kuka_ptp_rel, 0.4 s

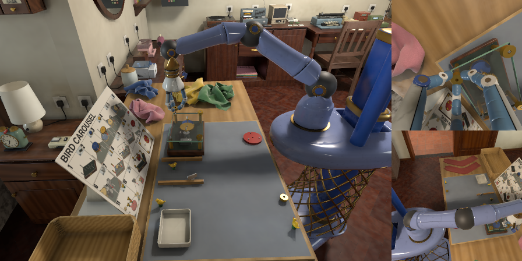R joints 29 55 48 61 -39 78 -106, 646 -73 118, 0 0 -100, -48 88 0, 19, tips 0 -18 146, 15 8 147, -15 8 146. Torso joints 515. Base. Camera 556 849 648, 0 -81 -58, -100 2 -3

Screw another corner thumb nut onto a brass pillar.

PTP_REL {A1 -0.37, A2 0.21, A3 -0.08, A4 -0.49, A5 -0.02, A6 0.18, A7 0.03}
GRIP(3.8)
SET_middle({middle_x 0.4, middle_y 1.6, middle_z 0.3})
